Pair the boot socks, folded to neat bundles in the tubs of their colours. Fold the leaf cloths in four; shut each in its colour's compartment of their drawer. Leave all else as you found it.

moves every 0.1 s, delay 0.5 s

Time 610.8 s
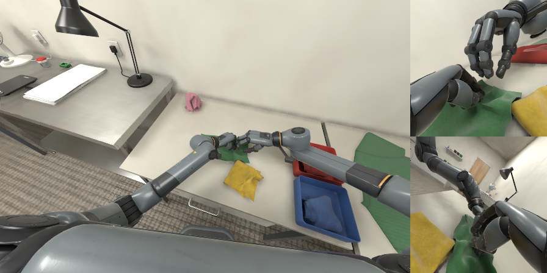C552 R543631335454589508417454531019t517529623i525565624m506565625r487540567e620572253 L539647347556583495439537430000t517451621i524446625m506454621r486457556e437616266 E506552

R522493500499509497500t500497500i500502500m500502500 L462484512499503500500t499506501i500498500m500494502r500500504
R522493500499509497500i500502500m500502500 L458486514499503501500t500507500i501494500m500494500
R520493500498508497500t500498500i500502500m500502500 L458487514499504501500t500501500i500499500m500499500
R518494500498508497500 L460489512499504501500t500506500i500495500m500495500
R516494500498508498500t500498500i500502500m500502500 L462491512500503502500t500502500i500498500m500498500
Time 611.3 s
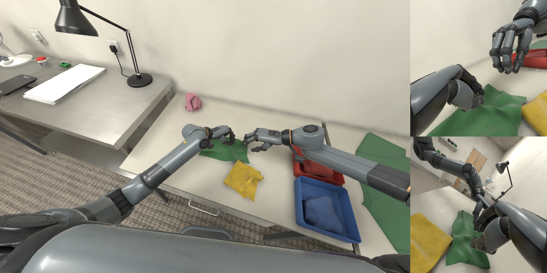C552 R551625334460591510418460541024t517527624i525567625m506567625r487540567e624564248 L529636349554584489436532431000t517460623i524444625m506445624r487459564e430613270 E506552

R515495500498507499500i500501500 L463492512501503502500t500506500i501494500m500495500
R514495500498507499500i500501500 L463492512501504502500t500501500i500499500m500499500
R514495500497507500500i500501500m500501500 L464492512501504503500t500505500i500495500m500495500
R514495500497507500500t500499500i500502500m500501500 L464492513501504503500t500502500i500499500m500498500
R513495500498506499500i500501500 L464494513501504503500t500506500i501494500m500494500
